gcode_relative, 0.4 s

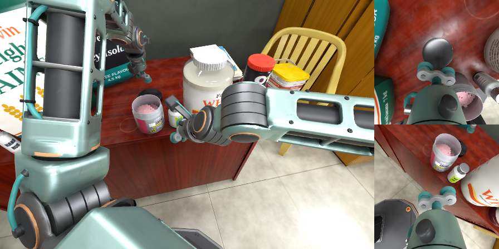R 360 234 174, 20 64 -74, 92 14 37, 40. L 536 541 140, 18 11 -98, -3 -99 -11, 40. Camera 115 42 574, 54 35 -77, 55 -84 0

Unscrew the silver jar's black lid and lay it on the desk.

T1 G91 G1 X0.0 Y0.3 Z12.7 A-6.9 B2.2 C0.0 S40.0
T2 G91 G1 X-19.9 Y-12.2 Z60.4 A7.1 B-11.0 C-0.7 S40.0
